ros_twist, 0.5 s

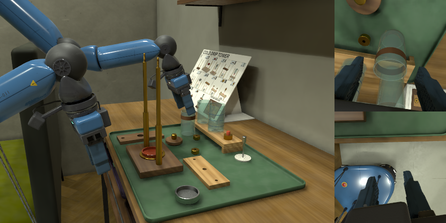R 360 -279 94, 21 3 -98, 15 -99 0, 40. L 696 22 106, 34 0 -94, 0 100 0, 78. Base. Camera 309 -857 378, 33 90 -29, 94 -34 0

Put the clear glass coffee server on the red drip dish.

right_twist: {linear: {x: 0.000, y: 0.000, z: 0.000}, angular: {x: 0.00, y: 0.00, z: 0.00}}
right_gripper: {position: 0.040}
left_twist: {linear: {x: 0.019, y: 0.000, z: -0.055}, angular: {x: 0.00, y: 0.00, z: 0.00}}
left_gripper: {position: 0.078}
cmd_vel: {linear: {x: 0.000, y: 0.000}, angular: {z: 0.000}}
